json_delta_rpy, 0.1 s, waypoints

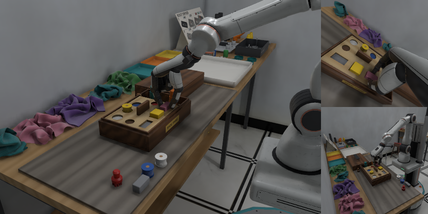R 529 50 95, 0 0 -100, 100 -9 0, 12, tips 22 44 176, 22 90 178, 10 64 89, -14 61 79, -31 60 72. Camera 150 904 536, 38 -81 -44, -90 -43 1

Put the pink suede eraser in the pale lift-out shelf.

{"arm": {"position": {"x": 0.1, "y": 0.0, "z": -0.1}, "grip": 0.10, "thumb": {"thumb_x": 0.1, "thumb_y": -1.3, "thumb_z": 0.0}, "index": {"index_x": -0.1, "index_y": 1.4, "index_z": 0.1}, "middle": {"middle_x": -0.1, "middle_y": 0.1, "middle_z": 0.0}, "ring": {"ring_x": -0.2, "ring_y": 0.4, "ring_z": -0.4}, "little": {"little_x": 0.5, "little_y": -0.1, "little_z": 0.1}}}
